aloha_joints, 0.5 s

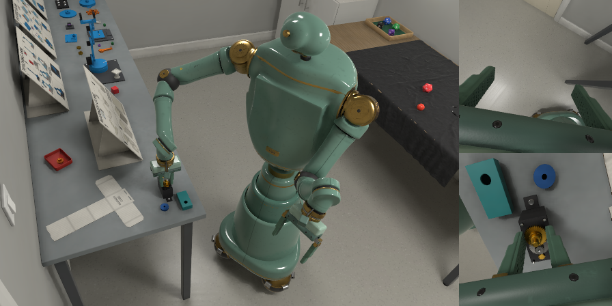R joints 58 52 -80 95 91 -86 10, 441 -299 74, 0 0 -100, 86 -50 0, 29. L joints 34 -11 19 116 65 -159 36, 504 272 263, 46 -12 -88, -25 -97 0, 110. Torso joints 383. Base. Camera 1190 431 1280, -61 -37 -70, -58 81 9
[0.600, -0.195, 0.331, 2.033, 1.126, -2.781, 0.626, 1.00, 1.021, 0.908, -1.401, 1.651, 1.586, -1.506, 0.170, 0.27, 0.383, 0.000, 0.000, 0.000]

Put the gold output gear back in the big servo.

[0.600, -0.194, 0.331, 2.032, 1.126, -2.780, 0.626, 1.00, 1.021, 0.909, -1.402, 1.654, 1.585, -1.506, 0.172, 0.36, 0.383, 0.000, 0.000, 0.000]
